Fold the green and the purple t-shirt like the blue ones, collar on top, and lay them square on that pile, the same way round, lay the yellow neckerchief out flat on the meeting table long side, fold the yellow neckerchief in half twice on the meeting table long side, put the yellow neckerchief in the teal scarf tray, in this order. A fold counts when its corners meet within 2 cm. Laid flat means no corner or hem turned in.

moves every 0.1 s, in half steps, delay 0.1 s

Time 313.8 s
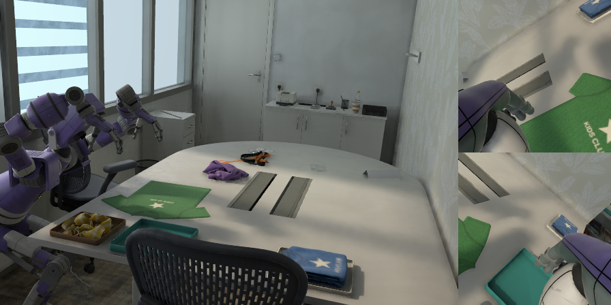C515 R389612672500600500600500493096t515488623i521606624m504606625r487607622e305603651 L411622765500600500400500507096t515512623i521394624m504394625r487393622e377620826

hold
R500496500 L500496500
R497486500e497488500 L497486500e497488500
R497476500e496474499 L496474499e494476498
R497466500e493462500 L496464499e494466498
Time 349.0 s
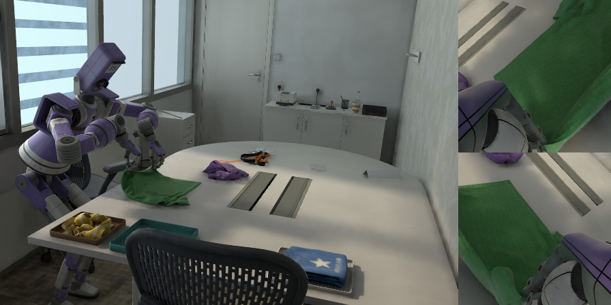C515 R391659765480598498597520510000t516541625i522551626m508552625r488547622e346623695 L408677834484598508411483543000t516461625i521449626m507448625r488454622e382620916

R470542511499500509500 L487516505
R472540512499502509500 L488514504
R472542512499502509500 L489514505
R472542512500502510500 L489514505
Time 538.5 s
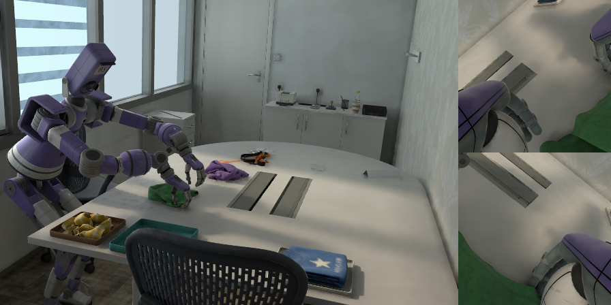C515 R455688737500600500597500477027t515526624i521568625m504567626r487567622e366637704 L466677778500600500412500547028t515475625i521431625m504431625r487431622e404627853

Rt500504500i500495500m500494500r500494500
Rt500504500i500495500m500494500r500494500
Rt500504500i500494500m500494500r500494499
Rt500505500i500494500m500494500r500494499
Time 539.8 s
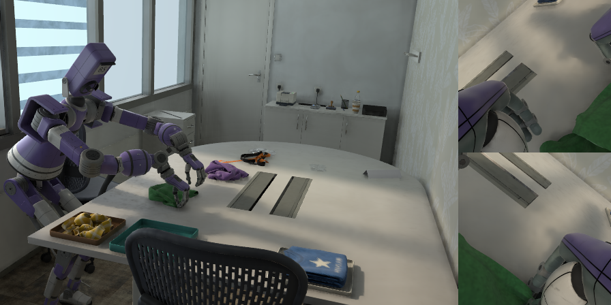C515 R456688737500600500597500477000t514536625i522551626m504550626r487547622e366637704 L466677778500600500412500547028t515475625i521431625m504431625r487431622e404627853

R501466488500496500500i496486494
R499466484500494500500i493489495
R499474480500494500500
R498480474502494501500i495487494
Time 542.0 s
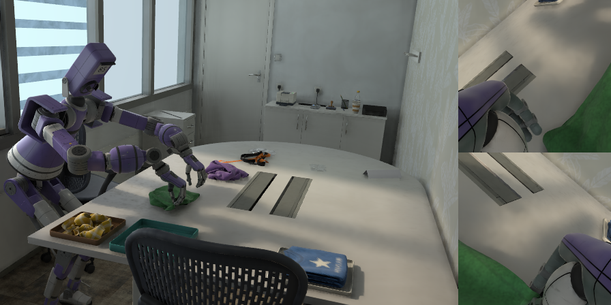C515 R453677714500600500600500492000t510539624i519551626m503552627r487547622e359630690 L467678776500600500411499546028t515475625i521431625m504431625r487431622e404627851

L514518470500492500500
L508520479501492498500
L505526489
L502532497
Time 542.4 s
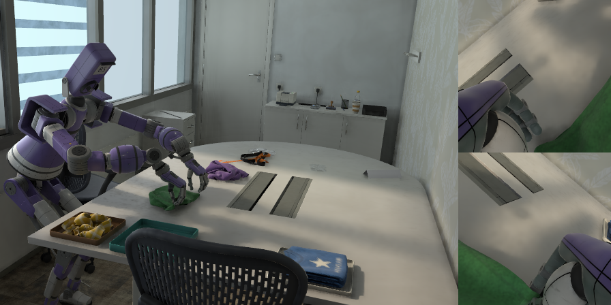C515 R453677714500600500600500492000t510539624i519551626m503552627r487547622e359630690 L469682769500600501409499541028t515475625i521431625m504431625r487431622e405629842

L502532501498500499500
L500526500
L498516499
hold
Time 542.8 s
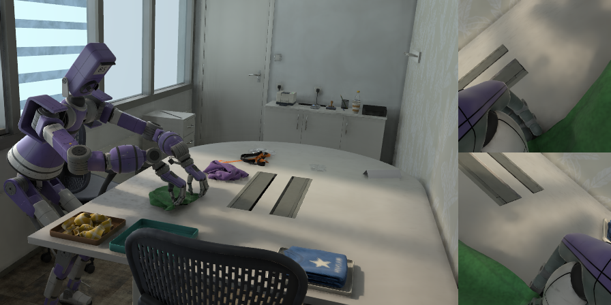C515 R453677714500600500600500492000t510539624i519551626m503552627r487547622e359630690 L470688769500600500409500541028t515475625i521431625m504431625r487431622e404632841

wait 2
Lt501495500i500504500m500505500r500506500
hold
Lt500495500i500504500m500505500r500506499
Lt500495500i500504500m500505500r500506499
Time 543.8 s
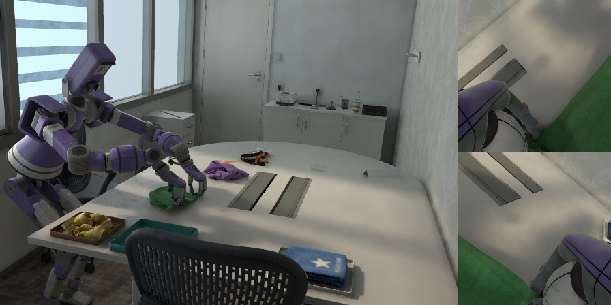C515 R453677714500600500600500492000t510539624i519551626m503552627r487547622e359630690 L469688769500600500409500541009t515466625i521440625m504442626r487443622e404632841

Lt500494500i500505500m500506500r500506500
Lt500494500i500505500m500506500r501506500
Lt500492500i500506500m500506500r501505500
Lt500492499i500507499m500506499
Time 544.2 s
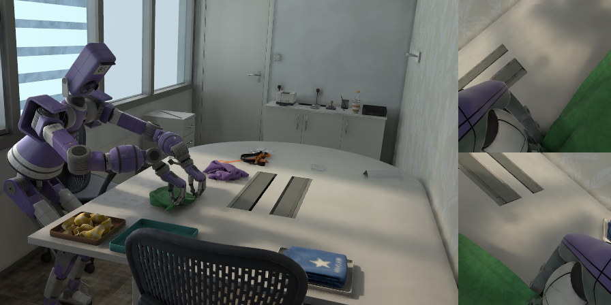C515 R453677714500600500600500492000t510539624i519551626m503552627r487547622e359630690 L469688769500600500409500541000t515462626i521445626m504449627r488451622e404632841

Lt500496498i500508498
L500502500t501486496i499509497m501506497
R500494500 L500490503t501477492i499513495m501508496
R500486500 L501476506500502500500t503468488i498516493m502509495
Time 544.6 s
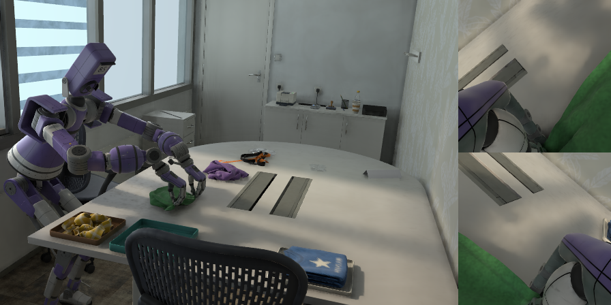C515 R453677714500600500600500492000t510539624i519551626m503552627r487547622e359630690 L469688769500600500409500541000t515462626i521448626m503451627r488453622e404632841

R500474500 L504460508500504500500i498517493e508476513
R500470500 L505450511500504500500e510470514
R500468500 L503444510500504500500m500510495
R500466500 L504442508500504500500
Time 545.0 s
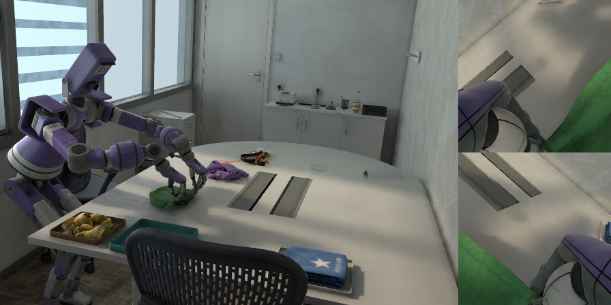C515 R453672714500600500600500492000t510539624i519551626m503552627r487547622e359628689 L470680771500600500410500543000t516460626i519447626m506450627r488453622e405628844

R500468500 L503440510500506500500
R500470500 L504444512
R500474500 L503452510500504503500
R500480500 L501462506
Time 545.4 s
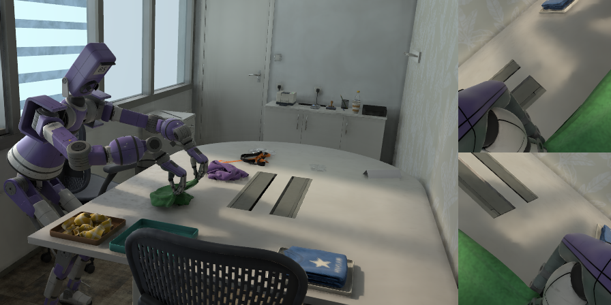C515 R453664714500600500600500492000t510539624i519551626m503552627r487547622e359625689 L471666773500600500411500546000t516460626i519447626m505451627r488453622e406622847

R501488498 L500478503500502500500
L502494501
R500500500
hold
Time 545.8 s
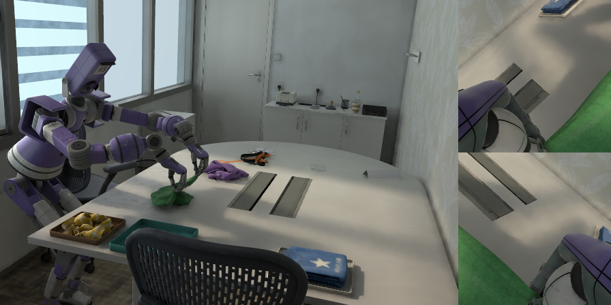C515 R454662714500600500600500492000t510539624i519551626m503552627r487547622e360624688 L471662774500600500412500548000t516460626i519447626m505451627r488453622e407620847

hold
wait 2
R502480501501498496500 L502480501498502496500
R502456504500496490500 L503458502494504491500
R504434505499494484500 L504438505490504486500e500480524
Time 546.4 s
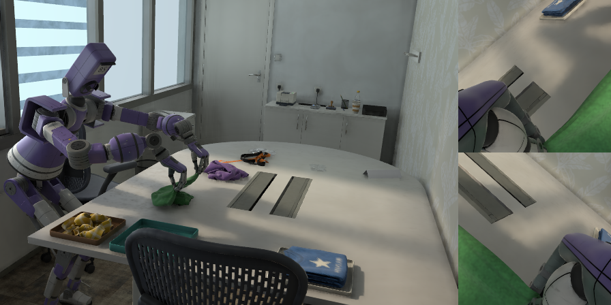C515 R454661714501600500600499493000t510539624i519551626m503552627r487547622e360624688 L471661774501600500412501548000t516460626i519447626m505451627r488453622e407620848

R508420506499492480500 L505424506490506483500e498474530
R511418505501492478500 L507418507490508483500e498474528
R512418504501494478500 L510416507488508482500e497476525
R512416504501494478500 L511416505489506480500
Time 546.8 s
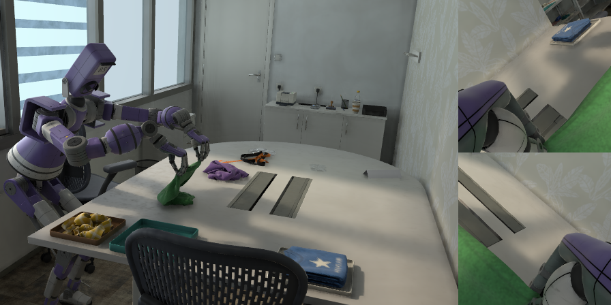C515 R456642716517599500599483498000t510539624i519551626m503552627r487547622e358620685 L473643775514599491416517552000t516460626i519447626m505451627r488453622e406615854

R513414502499492477500e497472490 L512420504488506482500
R513416499499492480500 L516418502490506483500
R513420499502494484500 L516420499490506486500
R517420500502494484500 L520418497489506487500
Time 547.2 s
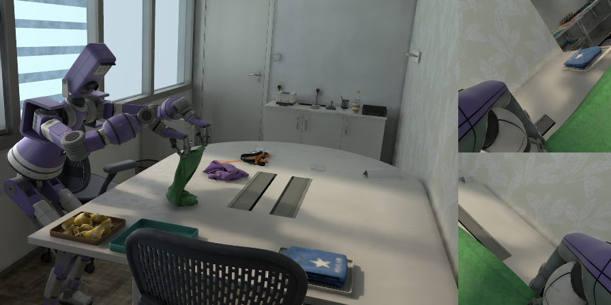C515 R459626716531595501595469503000t510539624i519551626m503552627r487547622e358614684 L476627775526595483421531553000t516460626i519447626m505451627r488453622e406610857

R522420496503496482500 L522418496489506487500
R526420494503496482500 L525420496490506486500e505472486
R526422494502494484500 L526422494490504486500t502470488e504466488
R529422491502494484500 L530422496489504487500e505470482
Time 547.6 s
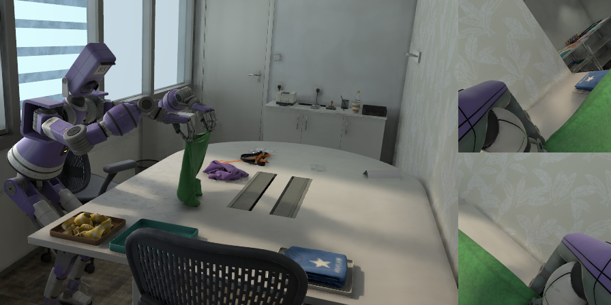C515 R464608715542591503590458506000t510540624i519551626m503552627r487547622e360609685 L481609774534591475427542554000t516460626i519447626m505451627r488453622e407605855

R529424486502496484500 L531424495489504487500e505478476
R529420486502496484500 L533420491490504486500e505474469
R528422488502496484500 L532424489490504486500e504470466
R532428489500496483500 L532428486490506486500
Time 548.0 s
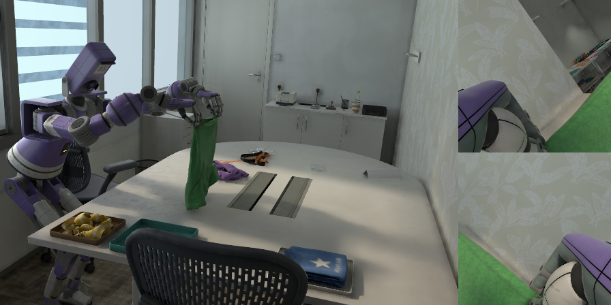C515 R472588713553584507584446509000t510540624i519551626m503552627r487547622e364601689 L489589772542584466434554553000t516460626i519447626m505451627r488453622e408598850

R537428489501496481500 L535428485490506486500
R531444490502496487500 L531442488493502490500
R524456490500498490500 L524454490493502493500
R513476495500500493500 L513476495496502495500
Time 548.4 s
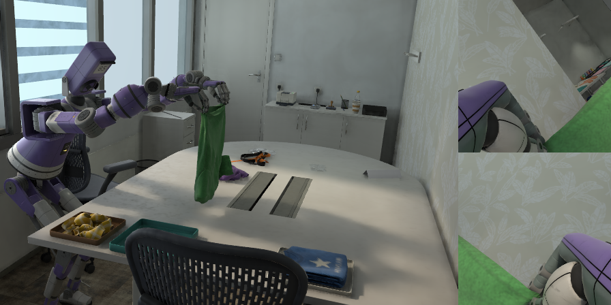C515 R479574710562578509577438511000t510540624i519551626m503552627r487547622e368593696 L496575769547578459441563551000t516460626i519447626m505451627r488453622e408591840

L506490499
hold
hold
hold
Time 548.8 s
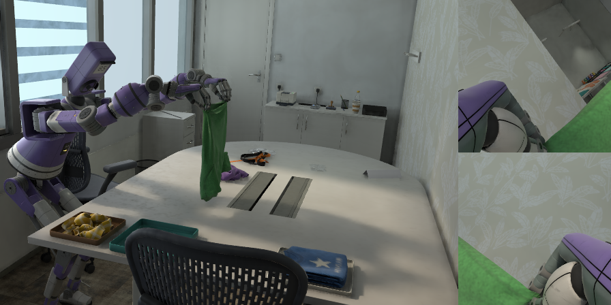C515 R480572710564577509576436511000t510540624i519551626m503552627r487547622e370591698 L498572768548577458443564551000t516460626i519447626m505451627r488453622e408589837

L500502500
hold
hold
hold
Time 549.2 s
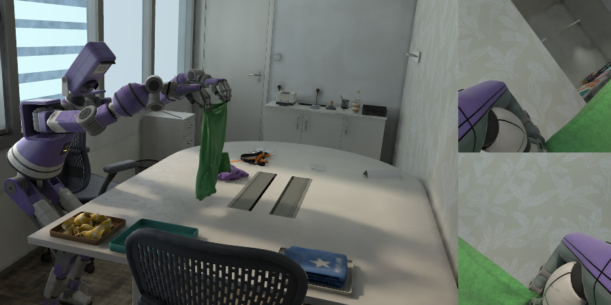C515 R480572710564577509576436511000t510540624i519551626m503552627r487547622e369591698 L498573768548577458443564551000t516460626i519447626m505451627r488453622e408589837

hold
hold
hold
hold
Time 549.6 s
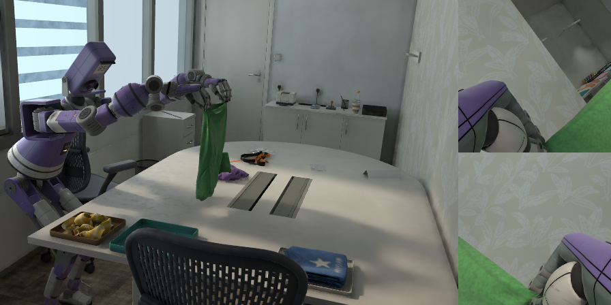C515 R480572710564577509576436511000t510540624i519551626m503552627r487547622e369591698 L498573768548577458442564551000t516460626i519447626m505451627r488453622e408589837

R500498500
hold
hold
hold
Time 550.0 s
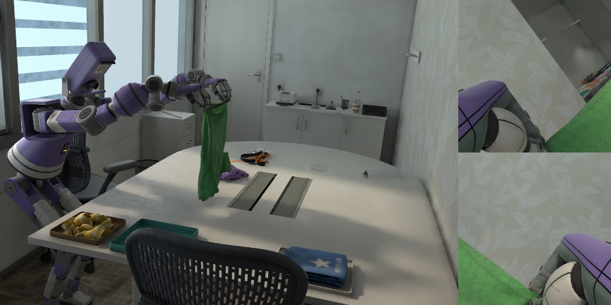C515 R480572710564577509576436511000t510540624i519551626m503552627r487547622e370591698 L498573768548577458442564551000t516460626i519447626m505451627r488453622e408589837

hold
hold
hold
hold
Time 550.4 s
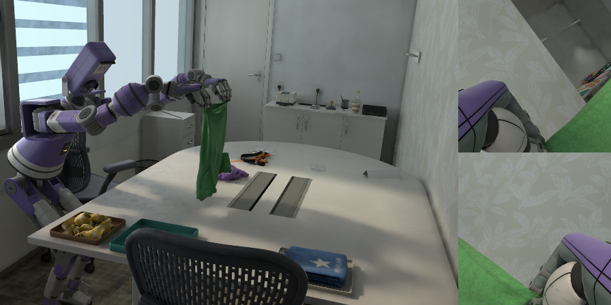C515 R480572710564577509576436511000t510540624i519551626m503552627r487547622e370591698 L498573768548577458442564551000t516460626i519447626m505451627r488453622e408589837

hold
hold
hold
hold
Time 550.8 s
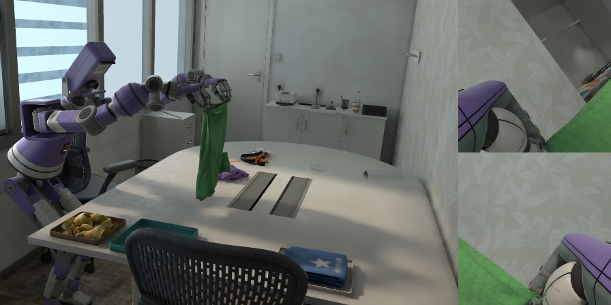C515 R480572710564577509576436511000t510540624i519551626m503552627r487547622e370591698 L498573768548577458442564551000t516460626i519447626m505451627r488453622e408589837

hold
hold
hold
hold
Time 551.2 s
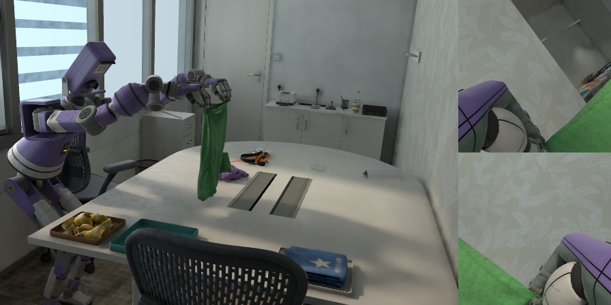C515 R480572710564577509576436511000t510540624i519551626m503552627r487547622e370591698 L498573768548577458442564551000t516460626i519447626m505451627r488453622e408589837

hold
hold
hold
hold
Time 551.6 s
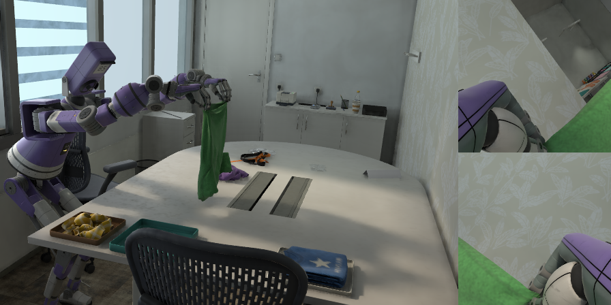C515 R480572710564577509576436511000t510540624i519551626m503552627r487547622e370591698 L498573768548577458442564551000t516460626i519447626m505451627r488453622e408589837

hold
hold
hold
hold
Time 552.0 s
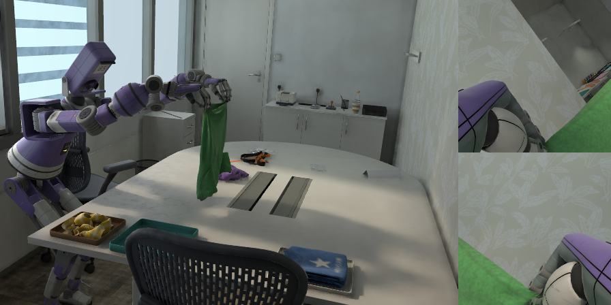C515 R480572710564577509576436511000t510540624i519551626m503552627r487547622e370591698 L498573768548577458442564551000t516460626i519447626m505451627r488453622e408589837

hold
hold
hold
hold
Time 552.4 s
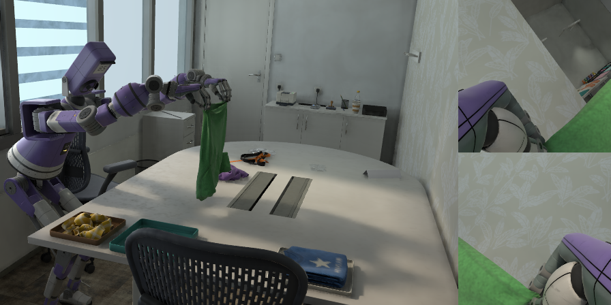C515 R480572710564577509576436511000t510540624i519551626m503552627r487547622e370591698 L498573768548577458442564551000t516460626i519447626m505451627r488453622e408589837

hold
hold
hold
hold
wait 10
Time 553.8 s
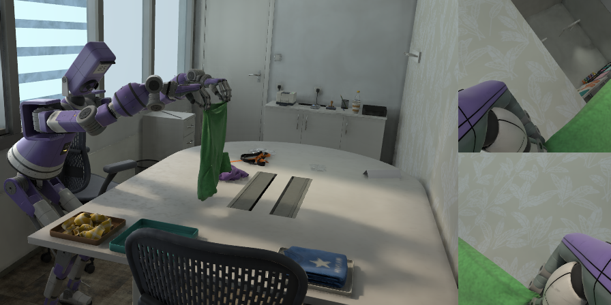C515 R480572710564577509576436511000t510540624i519551626m503552627r487547622e370591698 L498573768548577458442564551000t516460626i519447626m505451627r488453622e408589837

R500512514499500504500 L498510516502500501500
R499524533498500506500 L497524532504500505500
R495536548499500509500 L495536545506500509500
R490544549499498512500 L490544549507500510500
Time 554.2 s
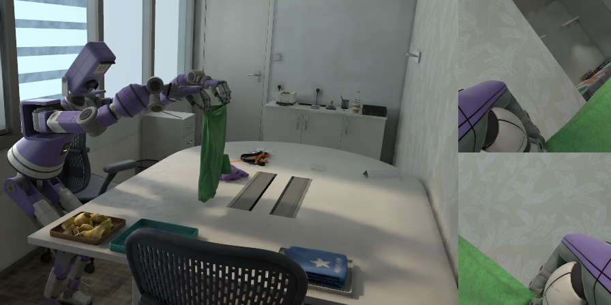C515 R480576715561579509578438512000t510540624i519551626m503552627r487547622e370592698 L497576773546579459441562552000t516460626i519447626m505451627r488453622e408591840

R482548539499498512500 L482548539507500507500
R476548527496498512500 L475550529507502507500
R466546520497498510500 L466548520509504509500
R457546519499496512500 L458546517509504509500
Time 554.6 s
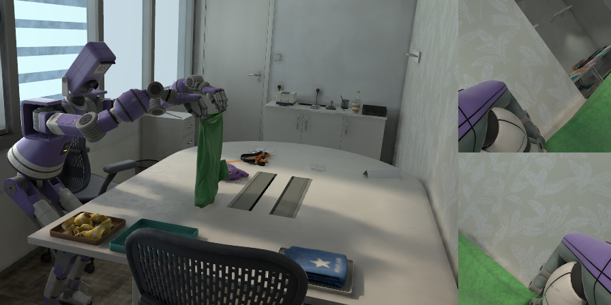C515 R475586723554584508583445513000t510540624i519551626m503552627r487547622e369598696 L492587781541584464438555556000t516460626i519447626m505451627r488453622e408597850

R448548515499496512500 L450546516506502509500
R442548513497496510500 L442546516506502509500
R438548512497496510500 L436546514509504509500
R436550511499496512500 L433548511507504510500
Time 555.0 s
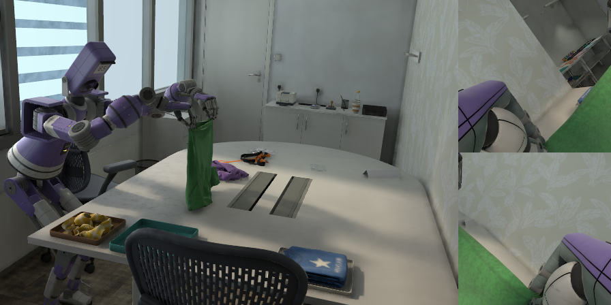C515 R463597726548588508586452516000t510540624i519551626m503552627r487547622e364605689 L481598785536588468436548560000t516460626i519447626m505451627r488453622e405603861

R436550511499498512500 L436550511507504510500
R436550514498496513500e467516467 L439552511507504510500
R440550516498496513500 L443552511507504510500e479512539
R445548515498496513500 L449548513509506509500
